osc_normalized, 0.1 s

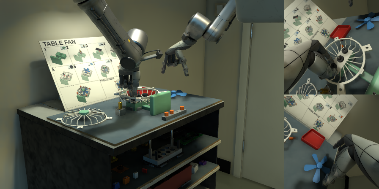R 664 -260 112, 0 0 -100, 99 13 0, 74, tips 9 -10 133, 17 112 134, 6 47 80, -11 43 71. L 625 4 62, 0 -1 -100, -93 36 0, 8, tips 15 -31 134, 17 -64 135, 7 -47 80, -11 -44 71. Camera -245 675 346, 75 -62 -25, -64 -77 -2

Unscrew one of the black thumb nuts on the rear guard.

[0.000, 0.001, 0.000, 0.000, 0.000, 0.000, -0.42, 0.000, 0.000, 0.000, 0.000, 0.000, 0.000, 0.000, 0.000, 0.000, 0.000, 0.000, 0.000, -0.004, -0.003, -0.002, -0.010, 0.003, 0.346, 1.00, 0.001, -0.017, -0.007, 0.001, 0.017, -0.011, 0.000, 0.000, 0.000, 0.000, 0.000, 0.000]
